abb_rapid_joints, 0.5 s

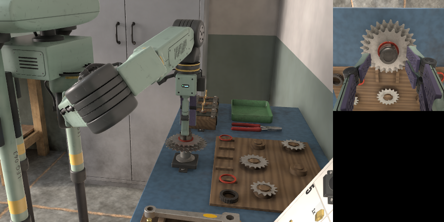R joints 54 107 -60 133 -57 98 -103, 504 96 112, 0 0 -100, -15 99 0, 60. Torso joints 573. Base. Camera 733 -738 459, -31 89 -34, 95 32 0
MoveAbsJ [53.8,107.1,-60.3,133.0,-57.1,98.2,-102.7], vmax, fine, tool0;
g_MoveTo 59.5;
Set_torso [572.9];
Set_base [0.0,0.0,0.0];

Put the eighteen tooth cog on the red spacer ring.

MoveAbsJ [47.9,108.6,-65.0,119.5,-61.1,101.3,-107.8], vmax, fine, tool0;
g_MoveTo 87.8;
Set_base [-0.1,-0.1,0.0];
